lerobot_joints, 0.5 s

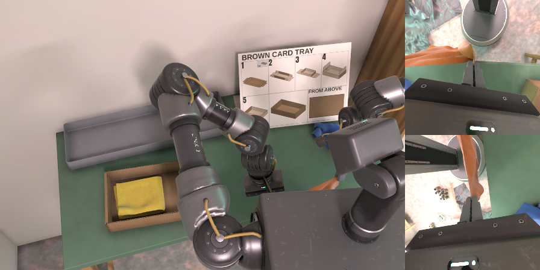R joints 111 21 -115 126 -59 21 -89, 360 -134 181, -28 5 -96, 94 21 -27, 2. L joints 105 16 -121 135 -44 -2 -160, 310 86 126, -19 -22 -96, 1 97 -23, 2. Torso joints 802. Base. Camera -242 295 1203, 61 -2 -79, -6 -100 -2
{"right_j1.pos": 110.5, "right_j2.pos": 20.7, "right_j3.pos": -115.1, "right_j4.pos": 125.5, "right_j5.pos": -58.5, "right_j6.pos": 21.3, "right_j7.pos": -88.5, "right_grip.pos": 1, "left_j1.pos": 104.8, "left_j2.pos": 16.2, "left_j3.pos": -121.3, "left_j4.pos": 135.0, "left_j5.pos": -44.4, "left_j6.pos": -2.5, "left_j7.pos": -160.5, "left_grip.pos": 2, "t1.pos": 801.6, "forward.pos": 0.0, "left.pos": 0.0, "turn_left.pos": 0.0}

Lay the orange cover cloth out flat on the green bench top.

{"right_j1.pos": 104.2, "right_j2.pos": 18.9, "right_j3.pos": -119.6, "right_j4.pos": 123.0, "right_j5.pos": -56.6, "right_j6.pos": 11.2, "right_j7.pos": -91.2, "right_grip.pos": 0, "left_j1.pos": 100.5, "left_j2.pos": 15.1, "left_j3.pos": -124.9, "left_j4.pos": 132.5, "left_j5.pos": -44.0, "left_j6.pos": -8.9, "left_j7.pos": -161.1, "left_grip.pos": 5, "t1.pos": 802.3, "forward.pos": 0.0, "left.pos": 0.0, "turn_left.pos": 0.0}
